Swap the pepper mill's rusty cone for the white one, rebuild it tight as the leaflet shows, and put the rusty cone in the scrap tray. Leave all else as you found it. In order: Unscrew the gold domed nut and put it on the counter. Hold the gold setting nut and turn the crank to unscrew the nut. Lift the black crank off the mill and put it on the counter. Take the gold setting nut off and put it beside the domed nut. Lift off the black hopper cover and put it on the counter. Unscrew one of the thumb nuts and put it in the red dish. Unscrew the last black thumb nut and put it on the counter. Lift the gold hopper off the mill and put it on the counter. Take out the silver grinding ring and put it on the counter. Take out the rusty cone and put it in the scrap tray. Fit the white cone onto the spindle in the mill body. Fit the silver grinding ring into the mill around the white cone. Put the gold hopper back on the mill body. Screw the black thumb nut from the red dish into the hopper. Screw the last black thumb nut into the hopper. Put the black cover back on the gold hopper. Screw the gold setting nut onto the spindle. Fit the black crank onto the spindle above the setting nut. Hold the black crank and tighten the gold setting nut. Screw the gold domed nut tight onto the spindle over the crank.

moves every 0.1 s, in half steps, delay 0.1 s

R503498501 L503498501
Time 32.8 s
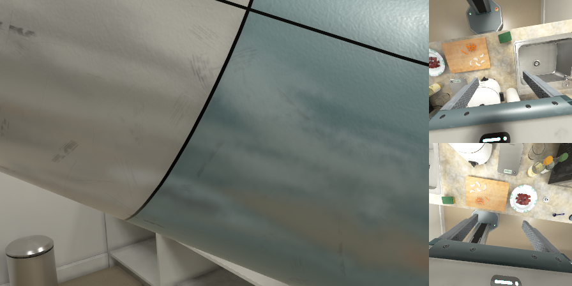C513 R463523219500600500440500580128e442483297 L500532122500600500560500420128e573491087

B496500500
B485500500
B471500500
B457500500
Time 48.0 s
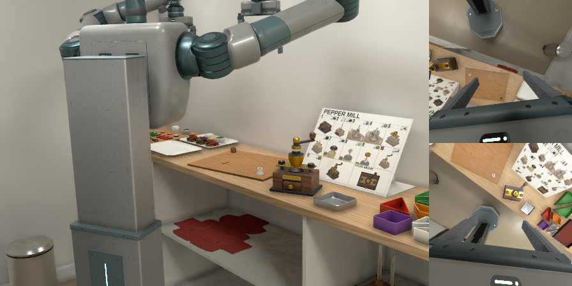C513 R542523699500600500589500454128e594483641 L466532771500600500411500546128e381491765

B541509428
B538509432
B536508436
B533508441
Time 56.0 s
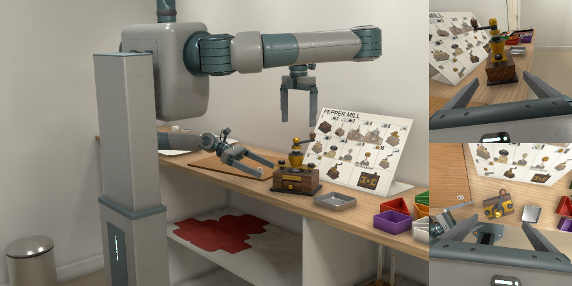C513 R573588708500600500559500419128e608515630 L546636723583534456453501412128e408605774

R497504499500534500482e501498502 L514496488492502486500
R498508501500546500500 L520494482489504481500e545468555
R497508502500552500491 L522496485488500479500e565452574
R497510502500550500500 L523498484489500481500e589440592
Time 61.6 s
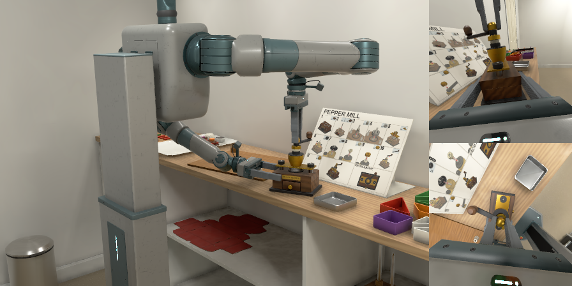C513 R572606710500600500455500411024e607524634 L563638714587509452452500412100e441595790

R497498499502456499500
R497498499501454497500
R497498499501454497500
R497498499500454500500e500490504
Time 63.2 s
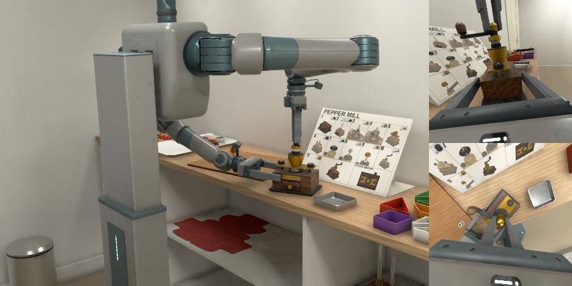C513 R572606710500600500503500400024e607522634 L563637714587509452452500412118e442594790

L481484506
L468466516500500500491
L466440517
L476418511500500500487
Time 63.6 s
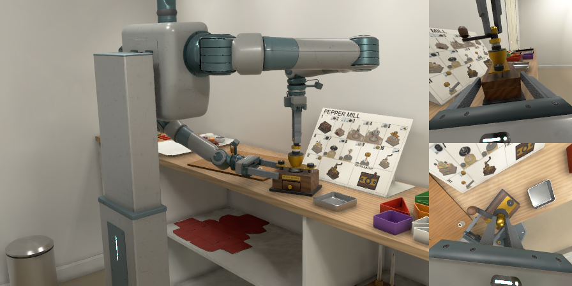C513 R572606710500600500503500400024e607522634 L561636715587509452452500412113e439593791

L487410505e449502503
L496406505e463500503
L499414507501500497487e486484515
L514420520501500497500e508466530
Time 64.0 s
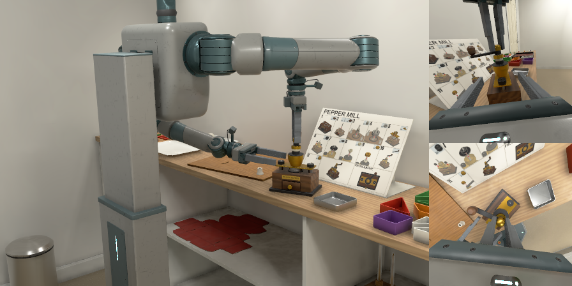C513 R572606710500600500503500400024e607522634 L559622717588509453452500412087e430593792

L527428535501500497487e523456537
L535434545e527458535
L539438549500500500486e525460532
L537438550e524458530
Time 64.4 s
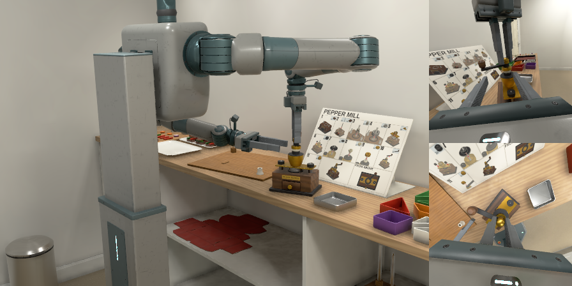C513 R572606710500600500503500400024e607522634 L563611723588508452452501412061e433586798

L536442544500500500493e525464525
L534458531e525476516
L534472520500500500493e526488506
L534482511e528496500
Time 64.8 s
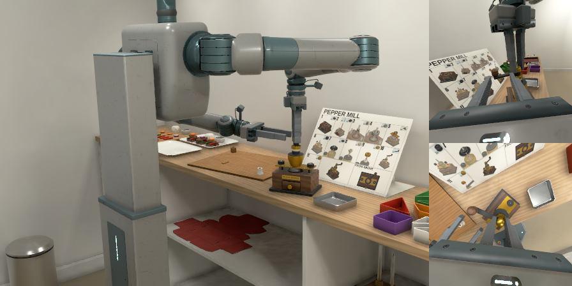C513 R572606710500600500503500400024e607522634 L569603730588509452452501412046e436580802

L532488505e530498497
L530492497e535498496
L531496489500500500496e539496496
L531498485
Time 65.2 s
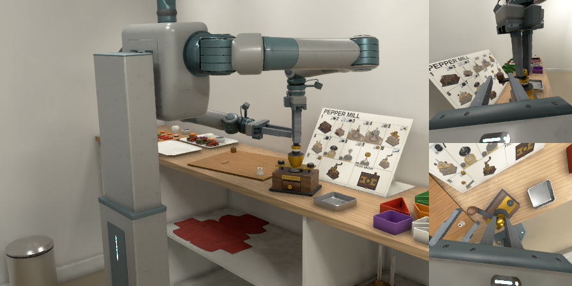C513 R572606710500600500503500400024e607522634 L573602731588509452452501412046e441579802

L531498482
L531500482
L525498483
L516498488
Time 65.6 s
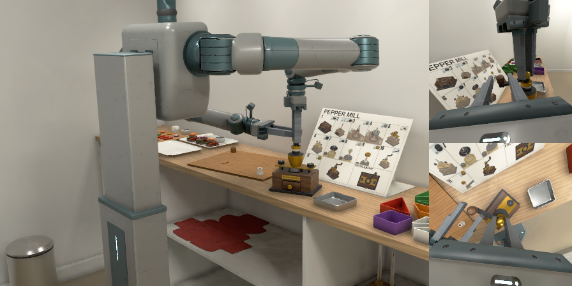C513 R572606710500600500503500400024e607522634 L579602728587508452452500412042e447578802

L508498493500500500503
L500498496
L499498498500500500483
hold
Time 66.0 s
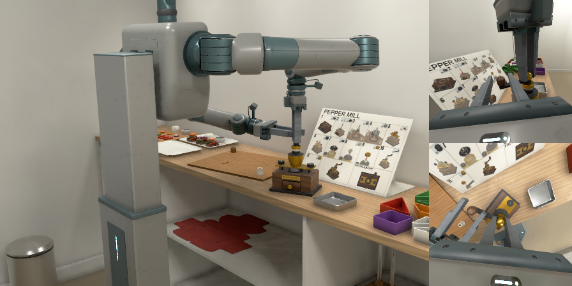C513 R572606710500600500503500400024e607522634 L581602727587508452452500412045e450578801

hold
hold
L498498497500500500481
hold
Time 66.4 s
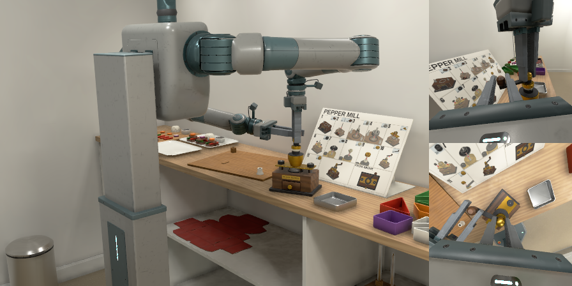C513 R572606710500600500503500400024e607522634 L581602727587509452452500412023e450578801

hold
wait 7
R499498498500484500500
R499498498500470500500
R499498498500458500500
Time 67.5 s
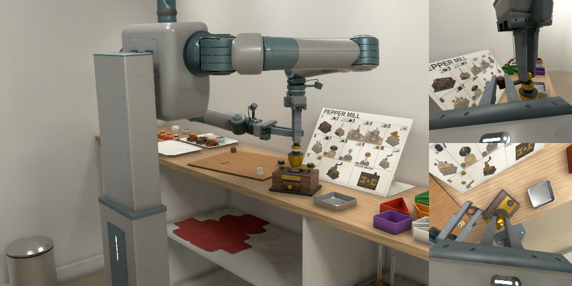C513 R572606710500600500505500400024e607522634 L581602727587508452452500412022e450578801

R497498499500454500500
R497498499500452500500
R499500498500452500500
R499498498500452500500
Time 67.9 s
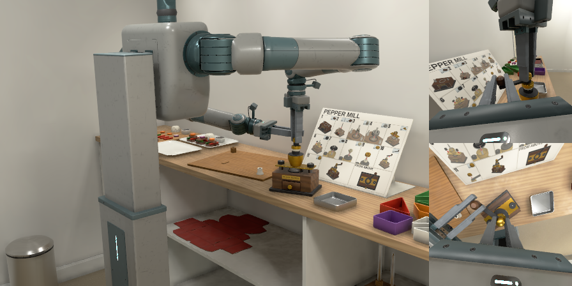C513 R572606710500600500528500404024e607522634 L581602727587508452452500412022e450578801

R497498499500448500500
R497498499499432498500
R496498498499414498500
R498498497499400498500
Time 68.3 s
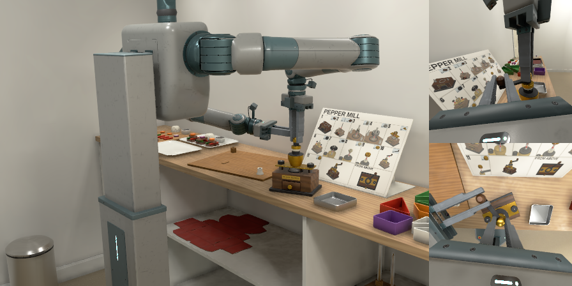C513 R572606710500600500554501416024e607522634 L581602727587508452452500412022e450578801

R498498497500392500500e500490504
R501498497499388498500e500488504 L499496498
R501498497499388498500e498488505
R501498497499388498500e499490507
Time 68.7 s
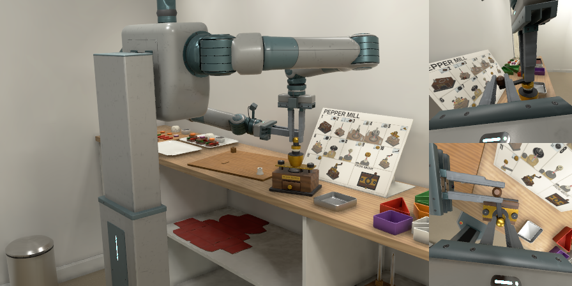C513 R572606710499600500590501457024e607520634 L581602727587508452452500412022e450578801

R501498497501394497500e498490505
R501498497501422497500
R501498497501454497500
R501498497
